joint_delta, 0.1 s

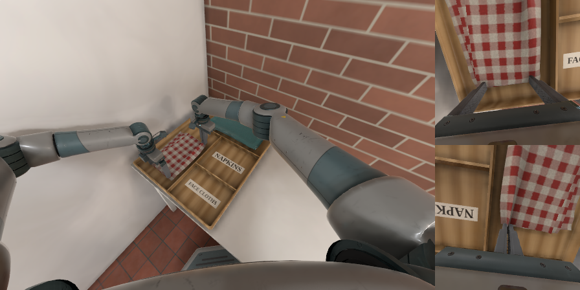R joints 73 1 -95 45 81 -73 -90, 727 1 826, 0 0 -100, 69 72 0, 4. L joints 73 41 -102 98 73 -69 18, 577 239 822, 0 -1 -100, -68 -73 0, 120. Torso joints 801. Base. Head -7 51. Camera 131 -7 1521, 63 -7 -78, -11 -99 0

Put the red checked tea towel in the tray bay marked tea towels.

R503525498550495497525499 L496496496494498501498500 B500500500
